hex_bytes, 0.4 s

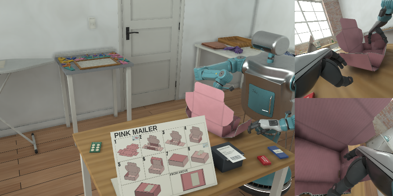R 392 725 1483, 6 100 0, -97 6 -22, 96, tips 17 -16 121, 21 104 125, 4 107 125. L 579 727 1215, -36 81 47, 93 36 10, 40, tips 15 -19 124, 21 -74 125, 4 -74 125. Base. Camera 801, 1 41 91, 100 -1 0

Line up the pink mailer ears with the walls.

84D81280F80381293A0007F880F80B800800800800800800800800800800800800957800800800800800800800800800800800800
